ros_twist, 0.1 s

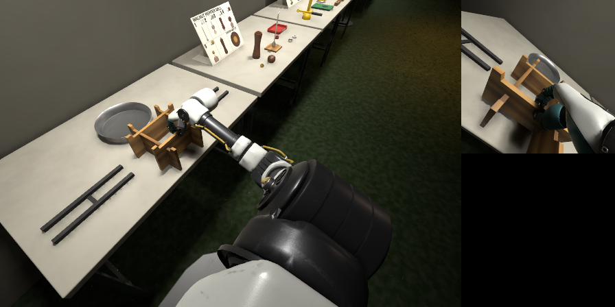R 535 -432 123, 10 3 -99, 99 12 10, 5, tips 16 46 122, 24 67 124, 7 66 125, -10 43 56, -22 42 50. Base. Head -55 50. Camera 35 -69 702, 37 -52 -77, -82 -57 0

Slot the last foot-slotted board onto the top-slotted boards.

twist: {linear: {x: 0.000, y: -0.001, z: -0.021}, angular: {x: 0.00, y: 0.00, z: 0.00}}
gripper: {position: 0.000}
thumb: {thumb_x: 0.000, thumb_y: 0.000, thumb_z: 0.000}
index: {index_x: 0.000, index_y: 0.000, index_z: 0.000}
middle: {middle_x: 0.000, middle_y: 0.000, middle_z: 0.000}
ring: {ring_x: 0.000, ring_y: 0.000, ring_z: 0.000}
little: {little_x: 0.000, little_y: 0.000, little_z: 0.000}
cmd_vel: {linear: {x: 0.000, y: 0.000}, angular: {z: 0.00}}
head: {pan: 0.00, tilt: 0.00}
